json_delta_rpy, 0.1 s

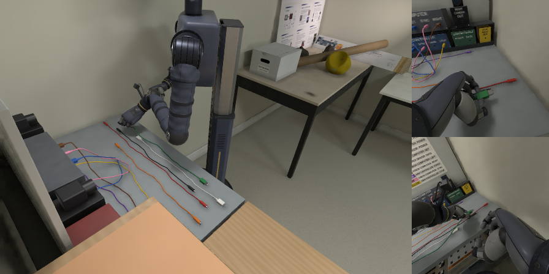R 254 -146 102, 0 87 -50, 100 1 0, 13, tips 17 27 107, 17 67 108, 6 43 74, -10 40 66, -21 39 59. L 391 -8 45, 40 -32 -86, -64 -77 0, 5, tips 18 -32 106, 18 -60 108, 6 -44 66, -10 -41 59, -21 -41 53. Base. Camera 58 1108 786, -7 -80 -59, -100 4 6

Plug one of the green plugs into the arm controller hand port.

{"left": {"position": {"x": 2.4, "y": 8.3, "z": 6.2}, "rotation": {"roll": 0.4, "pitch": 0.1, "yaw": 1.8}, "grip": 0.01}}
